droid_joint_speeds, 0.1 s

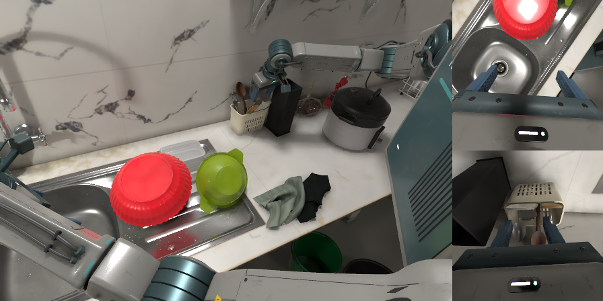R joints -9 66 111 -137 85 -120, 451 -576 984, 19 -31 -93, 65 75 -11, 56. L joints 52 -2 56 29 -112 87, 733 124 1031, -12 -46 -88, -97 26 0, 110. Torso joints 860. Camera 344 347 1523, 17 -72 -67, -95 -31 9

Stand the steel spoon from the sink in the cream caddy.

[-0.03, 0.17, 0.17, 0.12, 0.04, 0.18, 0.49, 0.00, 0.00, 0.00, 0.00, 0.00, 0.00, 0.00, 0.000]
